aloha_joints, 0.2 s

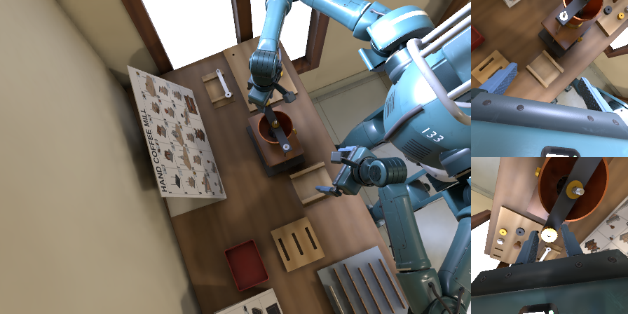R joints 90 62 -80 118 -85 99 106, 394 -256 198, 0 0 -100, 76 65 0, 41. L joints 100 37 -83 139 -98 73 -129, 317 17 238, 28 -41 -87, -82 -58 0, 110. Torso joints 379. Base. Camera 576 215 1241, -3 -31 -95, -93 37 -9
[1.741, 0.640, -1.452, 2.423, -1.711, 1.268, -2.247, 1.00, 1.567, 1.078, -1.391, 2.057, -1.488, 1.724, 1.844, 0.37, 0.379, 0.000, 0.000, 0.000]

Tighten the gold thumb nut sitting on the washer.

[1.741, 0.641, -1.452, 2.423, -1.711, 1.268, -2.248, 1.00, 1.556, 1.080, -1.377, 2.059, -1.489, 1.730, 1.574, 0.37, 0.379, 0.000, 0.000, 0.000]
